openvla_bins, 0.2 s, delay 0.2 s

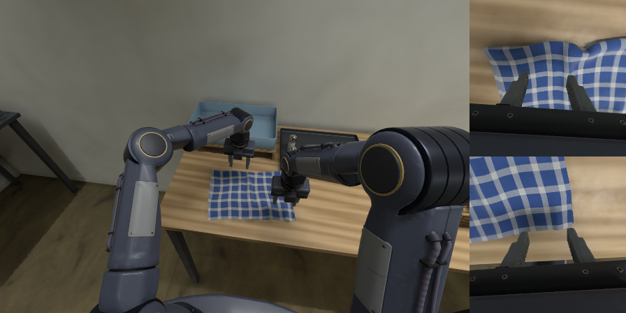R 173 156 725, 2 63 77, 99 8 -9, 55. L 18 32 846, 1 67 75, 99 12 -12, 55. Base. Head 8 45. Camera 724, 0 -70 -71

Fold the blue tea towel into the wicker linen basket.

111 134 136 126 125 126 139 135 133 137 126 123 123 139 128 128 128 128 128
